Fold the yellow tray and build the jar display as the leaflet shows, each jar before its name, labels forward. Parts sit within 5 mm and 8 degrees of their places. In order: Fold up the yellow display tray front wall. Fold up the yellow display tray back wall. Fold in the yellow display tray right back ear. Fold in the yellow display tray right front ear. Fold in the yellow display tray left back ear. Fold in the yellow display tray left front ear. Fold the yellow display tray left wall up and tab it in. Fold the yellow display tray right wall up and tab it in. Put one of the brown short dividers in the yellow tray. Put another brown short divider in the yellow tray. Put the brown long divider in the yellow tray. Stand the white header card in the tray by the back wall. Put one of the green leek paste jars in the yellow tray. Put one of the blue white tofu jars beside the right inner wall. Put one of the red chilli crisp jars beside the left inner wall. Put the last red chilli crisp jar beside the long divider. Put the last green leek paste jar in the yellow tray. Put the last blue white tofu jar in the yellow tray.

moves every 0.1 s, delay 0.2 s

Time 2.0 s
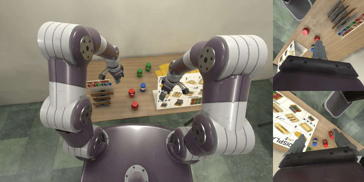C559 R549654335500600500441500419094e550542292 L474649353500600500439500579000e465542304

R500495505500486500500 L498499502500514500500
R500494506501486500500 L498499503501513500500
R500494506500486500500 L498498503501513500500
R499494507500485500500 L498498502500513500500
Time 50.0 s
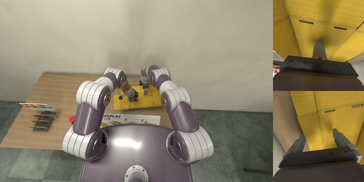C559 R522720381500600496510496401094e533614335 L505726358534594503493499600000e477608330

R501493488
R501494488
R501497490
hold
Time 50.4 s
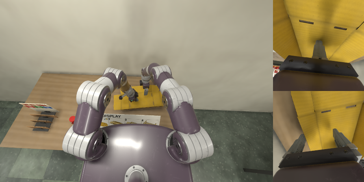C559 R522716379500600496510496401094e533608335 L505726358534594503493499600000e477608330

hold
hold
R501499490498501500500
R502496486
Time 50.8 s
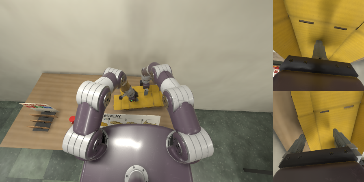C559 R522716379500600496511496401094e533608335 L505726358534594503493499600000e477608330

R503495484497501500500
R504496485
R504499485
R503501486498500499500
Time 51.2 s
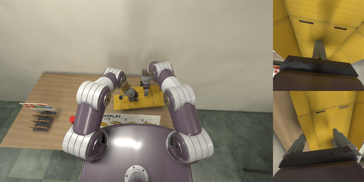C559 R523713375499600496509496401094e534602335 L505726358534594503493499600000e477608330

R502503485
R501504485
R500505483
R500505483
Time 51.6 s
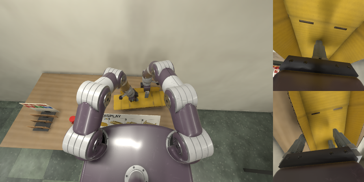C559 R523714370500600495509495401094e533600334 L505726358534594503493499600000e477608330

R501505482
R502505482
R502505484
R501506486
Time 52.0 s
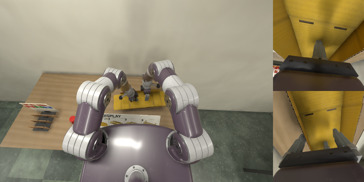C559 R524715364500600495509495401094e532598333 L505726358534594503493499600000e477608330

R501505490
R501504492
hold
hold
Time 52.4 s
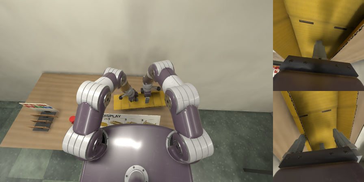C559 R524717360500600495509495401094e532598332 L505726358534594503493499600000e477608330

hold
hold
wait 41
R501500503
R502498509
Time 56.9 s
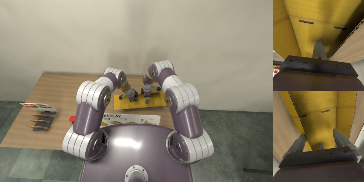C559 R524717360500600495509495401094e532598332 L505726358534594503493499600000e477608330

R503496516
R505495519
R509496520
R512498520
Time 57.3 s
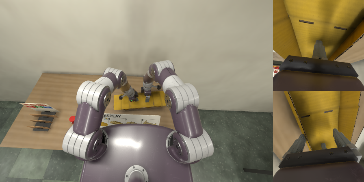C559 R525716365500600494509494401094e534600333 L505726358534594503493499600000e477608330

R515499519501500500500
R517500516502500500500
R520502513503500500500
R523504510504500500500
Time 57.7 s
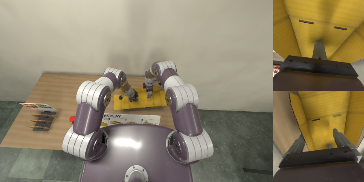C559 R530715373500600494509494401094e538602335 L505726358534594503493499600000e477608330

R523505508504500500500
R523505506503500500500
R524505505
R525505503
